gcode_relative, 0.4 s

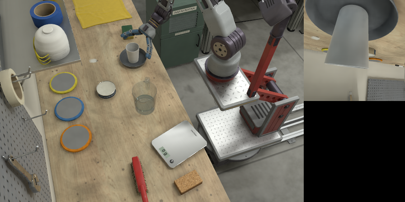R 610 -291 105, 77 32 -55, -46 88 -14, 126, tips 18 -94 132, 18 94 133, -18 94 134, -18 -94 133. Camera 914 902 1318, -19 -55 -81, -95 32 0

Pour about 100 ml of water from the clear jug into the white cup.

G91 G1 X1.4 Y26.1 Z38.1 A-20.2 B-5.1 C16.5 S126.1
M100 (thumb) 0.0 1.5 1.5
M100 (index) 0.0 -3.5 2.1
M100 (middle) 0.0 -3.2 2.1
M100 (ring) 0.0 3.8 2.3
